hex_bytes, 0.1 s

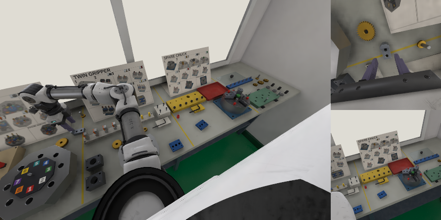R -520 513 340, 0 100 0, -33 0 94, 47. Base. Head -26 49. Camera 1445, 0 75 66, 100 0 0

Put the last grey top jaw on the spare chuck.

8007FF809800800800930800800800800800
